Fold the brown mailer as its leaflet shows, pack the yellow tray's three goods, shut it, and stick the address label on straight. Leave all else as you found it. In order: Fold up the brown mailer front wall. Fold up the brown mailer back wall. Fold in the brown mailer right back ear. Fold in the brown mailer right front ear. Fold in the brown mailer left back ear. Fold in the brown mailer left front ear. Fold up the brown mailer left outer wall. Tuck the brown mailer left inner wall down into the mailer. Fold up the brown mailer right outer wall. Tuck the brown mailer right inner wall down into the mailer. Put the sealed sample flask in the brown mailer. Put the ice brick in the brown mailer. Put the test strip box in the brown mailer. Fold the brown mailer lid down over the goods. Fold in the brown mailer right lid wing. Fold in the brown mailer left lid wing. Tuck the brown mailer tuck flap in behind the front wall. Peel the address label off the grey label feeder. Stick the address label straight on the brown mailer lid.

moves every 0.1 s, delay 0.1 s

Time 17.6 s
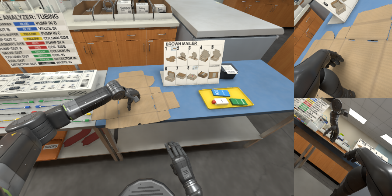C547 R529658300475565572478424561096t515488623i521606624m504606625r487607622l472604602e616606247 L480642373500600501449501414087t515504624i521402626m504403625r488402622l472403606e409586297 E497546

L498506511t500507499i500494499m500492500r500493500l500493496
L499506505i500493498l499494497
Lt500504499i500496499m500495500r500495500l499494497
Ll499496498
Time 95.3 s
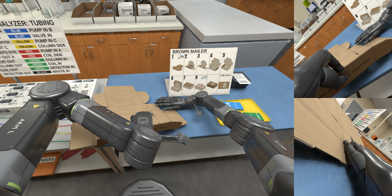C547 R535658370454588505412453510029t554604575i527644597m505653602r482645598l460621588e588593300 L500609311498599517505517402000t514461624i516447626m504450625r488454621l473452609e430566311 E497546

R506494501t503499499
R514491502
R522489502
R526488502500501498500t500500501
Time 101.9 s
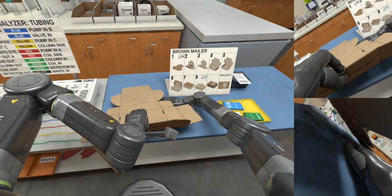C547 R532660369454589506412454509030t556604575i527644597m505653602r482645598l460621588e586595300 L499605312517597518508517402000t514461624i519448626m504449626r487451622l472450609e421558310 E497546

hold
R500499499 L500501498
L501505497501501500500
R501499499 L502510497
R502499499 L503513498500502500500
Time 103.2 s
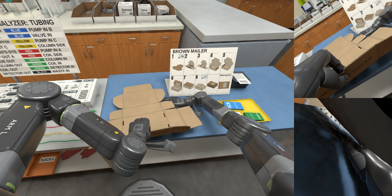C547 R534660369454589506412454509030t556604575i527644597m505653602r482645598l460621588e587595300 L502619310518597518502518402000t514461624i519448626m504449626r487452622l472450609e422566309 E497546

R501498500 L499515499
R502498499 L499516499
R502498499 L499516498e500508498
R502499499 L499516498e501507498
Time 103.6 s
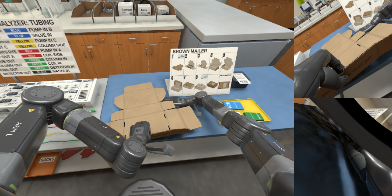C547 R535660370454589505412454509030t556604575i527644597m505653602r482645598l460621588e587594300 L502625310518597518502518402000t514461624i519448626m504449626r487452622l472450609e422569308 E497546

R502499499 L499515498e501507499
R502498499 L499515498e500508498
L499512498e500507498
L499508498m501503498e500504499
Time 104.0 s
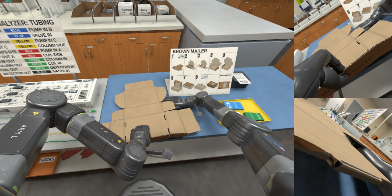C547 R536660369454589505412454509030t556604575i527643597m505653602r482645598l460621588e587594300 L502632310518597518502518402000t514461624i519448626m504449626r487452622l472450609e422573307 E497546

hold
R500498499
hold
Ri499500500
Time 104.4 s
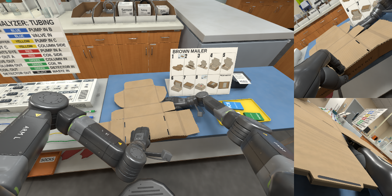C547 R536660369454589505412454509030t556604575i527643597m505653602r482645598l460621588e587594300 L502634310518597518502518402000t514461624i519448626m504449625r487452622l472450609e423574307 E497546

hold
Lt500489496i500508497m500501499r500501499
Lt500501500i500501500m500501500r500501500
L500500499i500499500m500499500r500499500l500499500
Lt500501500i500498500m500498500r500498500l500498500
Lt500501500i500497500m500497500r500497500l500497500
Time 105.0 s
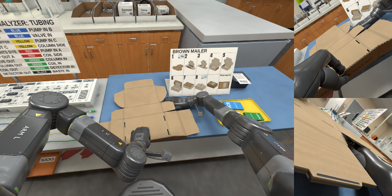C547 R536660370454589506412454509030t556604575i526643597m505653602r482645598l460621588e587594300 L502634310518597517502517402001t514464624i519447626m504448625r487451622l472450609e423574307 E497546

Ri501500500 Lt500502500i500497500m500496500r500496500l500496500
Lt500508500i500490500m500490500r500487501l499489500
Lt501513500i501486500m500489500r500484500l500484500
Lt501514500i501484499m500484500r500481500l500482501
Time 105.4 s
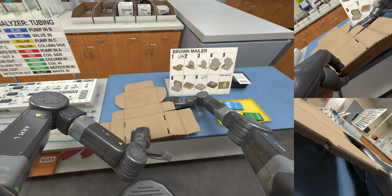C547 R536660370454589505412454509030t556604575i527643597m505653602r482645598l460621588e587594300 L502634310518597517502517402013t514469624i519440626m504441625r487442622l472442609e423574307 E497546

Lt501508500
Lt500503500i501495500l500492500
hold
hold
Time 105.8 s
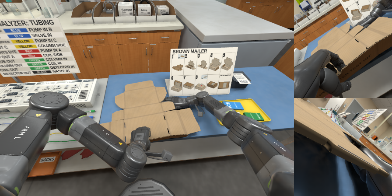C547 R536660370454589505412454509030t556604575i527643597m505653602r482645598l460621588e587594300 L502634310518597517502517402036t515479624i521427625m504428625r487427622l472426609e423574307 E497546

hold
Lt500505500i500496500m500495500r501495500l500495500
R500499500m499500500 Li500495500
hold
hold
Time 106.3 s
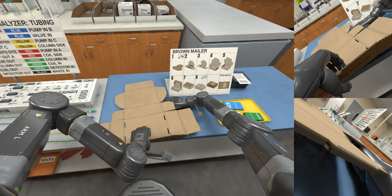C547 R536660370454589505412454509030t556604575i527643597m504653602r482645598l460621588e587594300 L502634310518597517502517402044t515483624i521423626m504423625r488423622l472421609e423574307 E497546

Rm500501500
hold
R499498500 Lt500505500i500496500m500495500r500495500l500495500
L499500499i500495500
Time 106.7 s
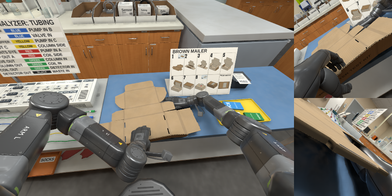C547 R536660370454589505412454509030t556604575i527643597m504654601r482645598l460621588e587594300 L502634310518597517502517402046t515484624i521422626m504422625r488422622l472420609e423574307 E497546

hold
Ri499500499
hold
Ri499501499
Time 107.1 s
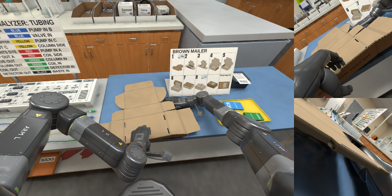C547 R536660370454589505412454509030t556604575i527643597m504654602r482645598l460621588e586594300 L502634310518597517502517402055t515488624i521418626m504418625r488417622l472415609e423574307 E497546

L500500499t500505500i500495500m500495500r500495500l500495500
Ri500501500 L499500500l501495500
R499498500 L499501500
L499501500t500507500i500494500m500493500r500493500l500495498
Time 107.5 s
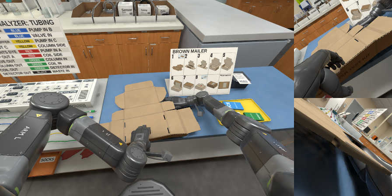C547 R536660370454589505412454509031t556604575i526644596m504654602r482645598l460621588e586594300 L502634310518597517502517402064t515492624i521413626m504413625r488413622l472410609e423574307 E497546

R499498500 L501502500499500501500t500505500i500496500m500495500r500495500l500496499
L502503501t500509500i500491500m500491500r500491500l500493497
L504504502499500502500t500504500i500497500m500497500r500497500l500497499
R499499500 L505505502499500502500t501508500i500493500m500493500r500493500l500494497
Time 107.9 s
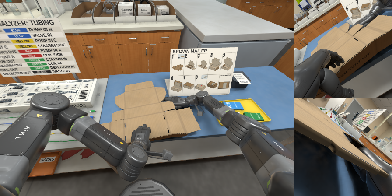C547 R536660370454589505412454509031t556604575i526644596m504654602r482645598l460621588e586594300 L502636310517597517502517401076t514498624i521408626m504407625r488407622l473406607e423575307 E497546

L505506502499500503500t501504500m500496500r500496500l499495498
R499498500 L503508501499500502500t500509499i500494500m500491500r500492500l499493496
L501510500t500507498i500493498m500492500r500493500l499493496
L499512499t500506499r500494500
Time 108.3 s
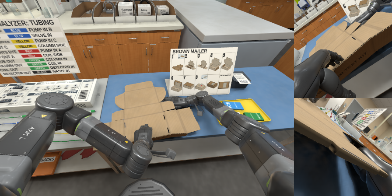C547 R536660371454589505412454509031t556604575i526644596m504654602r482645598l460621588e585594300 L504638311514598515501515401091t515507624i521400626m504400625r488400622l472401605e426576308 E497546

L499510499500500500500e502503500
L499505499
R500499500
hold
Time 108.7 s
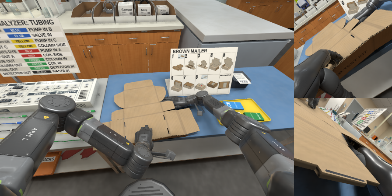C547 R536659370454589505412454509031t556604575i526644597m504654602r482645598l460621588e586594300 L504642311514598515501515401096t515512623i521394624m504394625r488394622l473399604e427577307 E497546

Ri501501499
Ri501500500 L499500499
hold
Ri500499501
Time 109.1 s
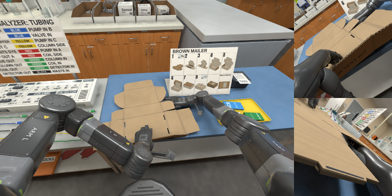C547 R536659371454589505412454509031t556604575i527644596m504654602r482645598l460621588e585594301 L504642311514598515501515401096t515512623i521394624m504394625r488394622l473399604e427577307 E497546

hold
Ri500501499 L499500499
L500504499
Ri500501498 L500508500
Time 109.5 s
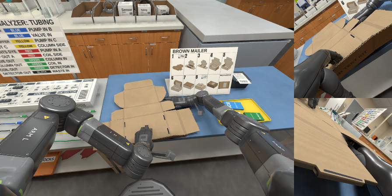C547 R536659371454589505412454509030t556604575i527644597m504654602r482645598l460621588e585594301 L504642311514598515501515401096t515512623i521394624m504393625r488394622l472399604e427577307 E497546

L500510500
L500509500m500501500
R499498499i500501498m501497503 L500509500
Ri500501498 L499509500
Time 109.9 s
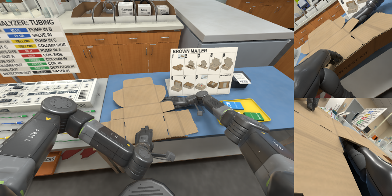C547 R536660371454589505412454510030t555604575i527642599m504653603r482645598l460621588e585594301 L505645312514598517501517401096t515512623i521394624m504393624r488394622l472399604e428580307 E497546

Rt500501499i500502497m501498501 L499509500
Ri500502497m500502498l500499500 L499510499m501502502
Rt501501498m500503496 L499510499m501502503
Rt502501497m500504495 L499510499
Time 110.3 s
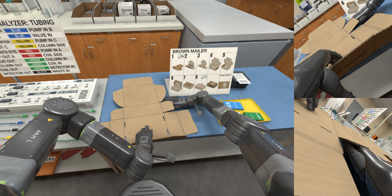C547 R536660371455589506412454510028t554604576i526641600m504650606r482645598l461620589e585594301 L505646312513597519501519402096t515513623i521394624m503392623r488393622l472399604e428581307 E497546

Rl499504495 L499510500m501503504
Rm501505494 Lm501504504
Rt503500497 Lm501505504
Rm501504495 L499510501494501500500
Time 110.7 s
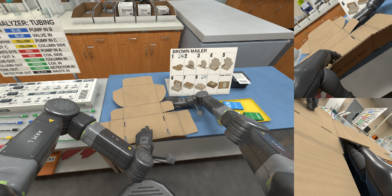C547 R536660371455589506412454510028t554604575i526641600m504652603r482645598l460620589e585594301 L505646312513597520502520402096t515513623i521394624m503392624r488393622l472399604e429581307 E497546

Rt503500497
Rm500503496 Lm502505503
Rt502501497
Rm500502497 L498510500m502506504
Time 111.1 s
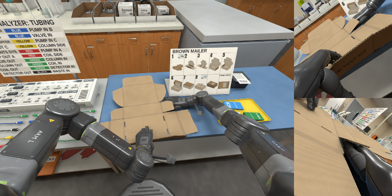C547 R536660371455589506412454510029t554604575i526641600m505653602r482645598l460621588e585594301 L505646312513597520502520402096t515513623i521394624m504392625r488393622l472398604e429581307 E497546

Rm500503497 L499509500
Rt502501497
Lm501507503
Rl500502497
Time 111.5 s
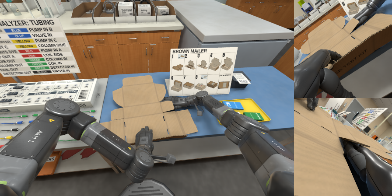C547 R536660371455589506411454510029t555604574i526641600m504655600r482645598l460621588e585594301 L505645312513597520502520402096t515513623i521394624m504392626r488393622l472398604e429581307 E497546

Rt502501497 L499509500
Rm500501499
Lm501507502
hold
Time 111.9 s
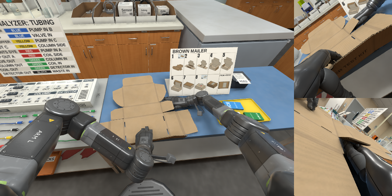C547 R536660371455589506412454509029t555604574i526641600m504655601r482645598l461620588e585594301 L505645312513597520502520402096t515513623i521394624m504393626r488393622l472398604e429581307 E497546

Rt502501497m500500499
Lm501507502
Lm501508502
Rt503500498
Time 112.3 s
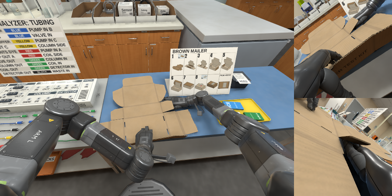C547 R536660371455589506412454509028t555604574i526641600m505652603r482645598l461620588e585594301 L505645312513597520502520402096t515513623i521394624m504393625r488393622l472398603e428581307 E497546

Lm501508503
Rm500502498
hold
Lm501508503
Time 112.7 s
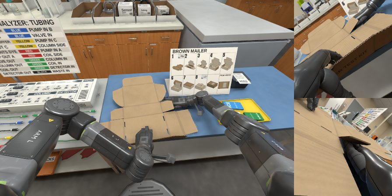C547 R536660371455589506412454509028t555604574i526641600m505653602r482645598l461620588e585594301 L505645312513597520502520402096t515513623i521394624m504393625r488393622l472398603e428581307 E497546

Rm499502497
Rt503499499
Lm501509503
Rm499502497
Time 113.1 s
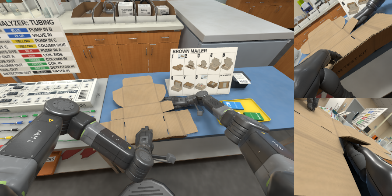C547 R536660371455589506412454509028t555604574i526641600m505652603r482645598l461621588e585594301 L505645312513597520502520402096t515513623i521394624m504393625r488393622l472397603e428581307 E497546

Rt502500499
Rt503500499m499502498
hold
hold
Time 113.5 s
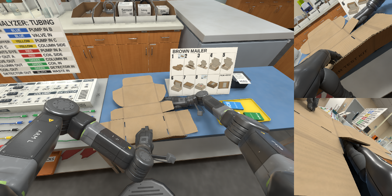C547 R536660371454589506412454509028t555604575i526641600m505652603r482645598l461621588e585594301 L505645312513597520502520402096t515513623i521394624m504393625r488393622l472397603e428581307 E497546

Rt504499498m499503496
Rm499504496 Lm501510504
hold
R499498501501500501500t503500498m499504496
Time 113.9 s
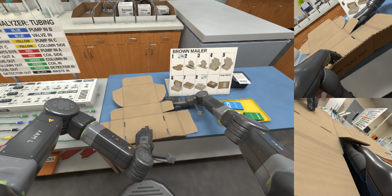C547 R536660371454589506412454509030t556603575i526641600m504654602r482645598l461621588e585594301 L505645312513597520502520402096t515513623i521394624m504393626r488393622l472397603e428581307 E497546

R499498502503500501500t503500497m499504495
R498497505506499501500t503500497m499503496
R497497507508499500500m499502497e500497502
R496496509510499500500t502501498 Lm501510502
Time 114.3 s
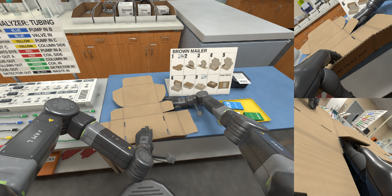C547 R536659373454588511412453505030t556603573i526641600m505654602r482645598l461621588e584594302 L504645312513597520502520402096t515513623i521394624m504393626r488393622l472397603e428581307 E497546

R496495510511499500500t500501499
R496494509512499501500t499501500
R497494508511499501500t498501500
R498494507511498500500t498500501m498504495
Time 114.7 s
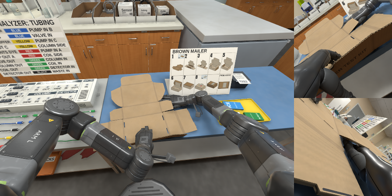C547 R535658377453585523412453497028t556604573i526641600m505653603r482645598l461621588e585594301 L504646312513597520502520402096t515513623i521394624m503392625r488393622l472397603e428581307 E497546

R497493506511498500500t499500502m497504494 Lm502512503
R497493504511497501500 Lm502513503
R497492502510496501500
R497490501510495501500 Lm502514503
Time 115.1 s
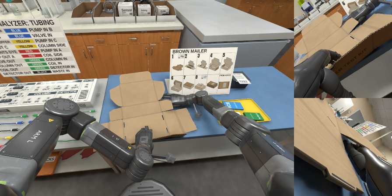C547 R534656379452581534413454486028t555604574i526641600m503653602r482645598l461621588e586595300 L504646312512597520502520402096t515513623i521394624m503392625r488393622l472397603e428581307 E497546

R497489501510494501500m500503496
R497489501510494501500 Lm503514503
R497489501510494501500 Lm503515503
R497490501510494502500m501503496l500499500
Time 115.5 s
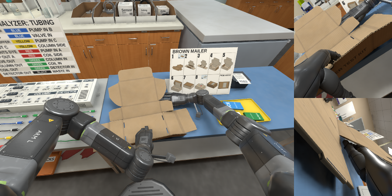C547 R533652380448575540415455473028t555604574i526641600m503653602r482645598l461621588e586595300 L504646312512597520502520402096t515513623i521394624m504392625r488393622l472397603e428581307 E497546

R497490501510495502500
R497490500510495501500m501503497
R497490498510495501500m500503497l499504495 Lm502515503
R497489498510494501500m500503496 Lm502516503
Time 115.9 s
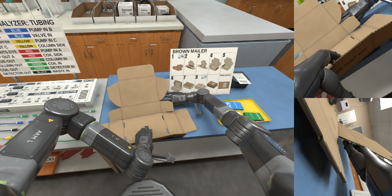C547 R532648381443568547418457462029t555604575i526641600m505653602r482645598l461619590e586595300 L504646312512597519502519402096t515513623i521394624m504392625r488393622l472397603e428581307 E497546

R498489497509494500500m500504495 L500509497
R498488497510494499500t500500499
R498488497510495498500m499504496 L500509497
R498488497509494498500m498503496
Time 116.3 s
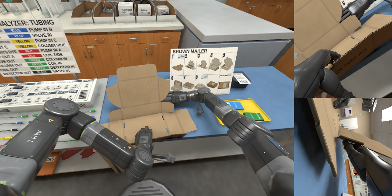C547 R531644381440561551421464450030t555603575i526641600m505655600r482645598l461621588e588595299 L504646312513597520502520402096t515513623i521394624m504393625r488393622l472397603e428581306 E497546

R498489497508494498500t499501499
R497490497505494497500t502500499i500501498 Lm502516503
R497492497502493494500i500503496m499502497
R497493496499492492500t499501499m500503495
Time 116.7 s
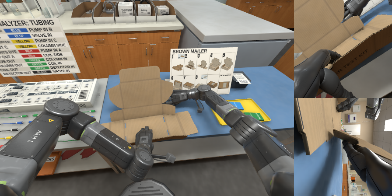C547 R530640380438559551424472441029t557603575i526640601m504654602r482645598l461621588e589593300 L505646312513597519502519402096t515513623i521394624m505397625r488393622l472397603e428581307 E497546

R497493495498492491500t499501498i501504494m500502496 Lm501511502
R497493495497493491500t499502498i501504493m500504495 L499509498m500510503
R497494495497493491500i501505493m500503496 Lm500509503
R497495494497493491500i500505492
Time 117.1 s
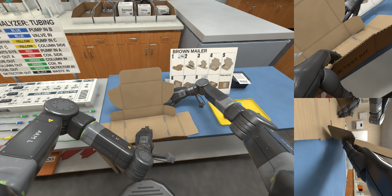C547 R529638379440567544428479434030t558603574i527640601m504656599r482645598l461621588e588588303 L505646312513597519501519402096t515512623i521394624m505397625r488393622l472397603e428581307 E497546

R497495493497492491500t497502499i500505492m501500500 Lm500508503
R497497493497493492500t498501499i500505491m501497503 Lm499507502
R497498494498494493500t499501499i501505490
R498500495498496495500t499501499i502505490 Lm499506502
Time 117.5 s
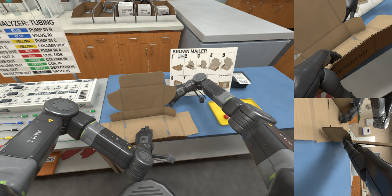C547 R528637377444574537432485428029t557604574i526642597m504653602r482645598l461621588e586585306 L505646312513597519501519402096t515512623i521394624m505397625r488393622l472397603e428581307 E497546

Rt497501500i502506490 L499509498m499505503
Rt498501500i502504495
Lm499504503
R501501498t499500500i502502499
